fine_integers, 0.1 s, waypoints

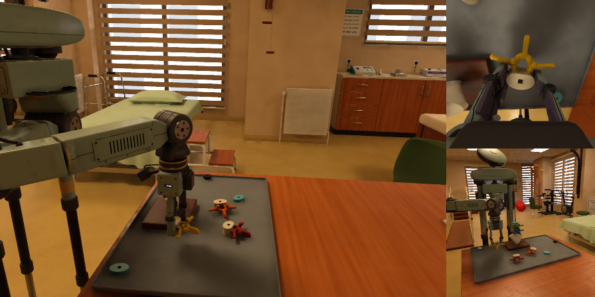R 574 -20 77, 0 0 -100, 16 -99 0, 44. Base. Camera 874 -642 501, -26 91 -32, 96 29 2
57420,-2011,7694,31296,2451,-39,4384,0,0,0

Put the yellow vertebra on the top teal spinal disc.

57416,-2082,9370,31333,2087,-87,3358,-5,-51,-2
